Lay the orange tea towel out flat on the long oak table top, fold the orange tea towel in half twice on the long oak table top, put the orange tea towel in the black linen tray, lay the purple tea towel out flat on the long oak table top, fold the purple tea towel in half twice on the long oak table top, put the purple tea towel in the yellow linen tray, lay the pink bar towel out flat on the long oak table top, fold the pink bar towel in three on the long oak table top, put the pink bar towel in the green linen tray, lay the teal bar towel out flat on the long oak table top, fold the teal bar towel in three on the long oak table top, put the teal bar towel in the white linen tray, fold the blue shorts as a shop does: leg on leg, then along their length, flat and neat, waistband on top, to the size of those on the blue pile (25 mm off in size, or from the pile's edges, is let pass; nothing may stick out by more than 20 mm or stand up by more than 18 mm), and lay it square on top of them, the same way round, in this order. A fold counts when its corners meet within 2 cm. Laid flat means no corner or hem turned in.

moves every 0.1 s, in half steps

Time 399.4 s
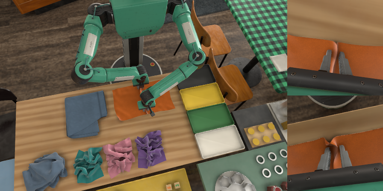C566 R506825405500600500598500521020e428728380 L516824362500600500402500479016e589742413

hold
R500506500500500500497 L500502502500500500497
hold
R500506502498500500497 L502504502500500500497
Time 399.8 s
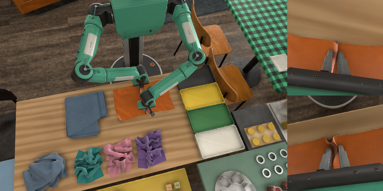C566 R507825405500600500598500521015e428728380 L516824362500600499402500479011e589742413

hold
R500506502500500500497 L502502502500500500497
hold
R500506502500502500497 L500504502500500500497
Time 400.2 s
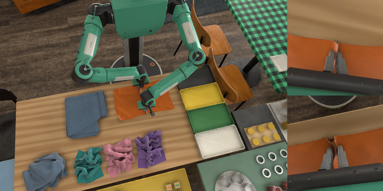C566 R506825405500600500598500521011e428728380 L516824362500600499402500479002e589742413

hold
R500506502500500500497 L502502502
hold
R500506500500500500497
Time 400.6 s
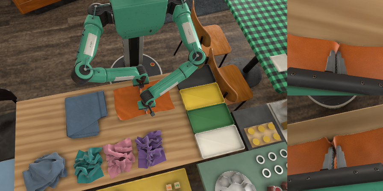C566 R507825405500600500598500520002e428728380 L516824362500600499402500479002e589742413

hold
hold
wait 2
R498506502500500500497 L502502502502500500497
hold
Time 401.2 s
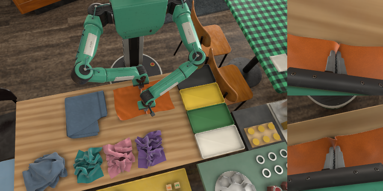C566 R507825405500600500598500521002e427728380 L516824362500600500402500479002e589742413

L502504502500500500500
R498506500498500502504 L502504502500500500504
hold
R498506500500500500500
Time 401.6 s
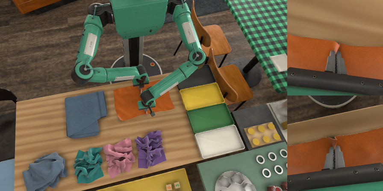C566 R507825405500600500598500521002e428728380 L516824362500600500402500479002e589742413

hold
hold
R494476499 L498474500
R490448499 L494444499
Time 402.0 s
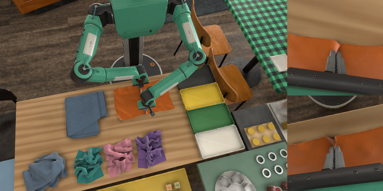C566 R506821405500600500598500521002e427727380 L515821361500600500402500479002e589741413

R490428501 L490426499
R490426503e480446504 L490426503500498500500
R490428501e479448506 L492428501
R488430499 L492430499
